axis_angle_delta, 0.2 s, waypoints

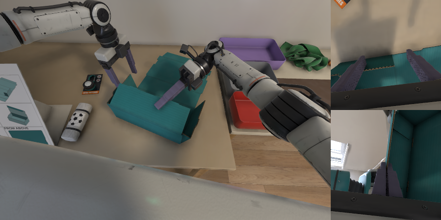R 408 93 121, -71 60 -38, 41 -9 -91, 2. L 549 270 67, -3 -14 -99, 97 -24 1, 100. Base. Head 12 58. Camera 137 14 541, 52 11 -85, 21 -98 0

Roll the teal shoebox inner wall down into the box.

right position: 0.0 0.0 -0.2; rotation: -0.53 -0.83 0.18 0.3; gripper: 0.2
left position: -0.3 -1.1 0.0; rotation: 0.02 -0.62 0.78 0.1
base: 0.0 0.0 0.0
